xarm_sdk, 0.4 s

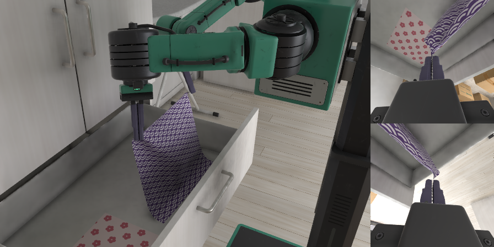R 416 -154 808, -18 -28 -94, 71 -70 7, 2. L 415 161 809, -18 28 -94, -71 -70 -7, 2. Camera -77 839 1369, 39 -75 -53, -89 -46 0
right.set_servo_cartesian([415.7, -153.9, 808.5, 176.0, 18.8, 44.4])
right.set_gripper_position(18)
left.set_servo_cartesian([415.2, 161.5, 809.1, -175.7, 18.7, -44.3])
left.set_gripper_position(18)

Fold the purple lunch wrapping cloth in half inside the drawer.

right.set_servo_cartesian([454.6, -154.4, 744.1, 173.7, 11.4, 44.3])
right.set_gripper_position(41)
left.set_servo_cartesian([453.8, 161.7, 743.6, -173.3, 11.1, -44.5])
left.set_gripper_position(25)
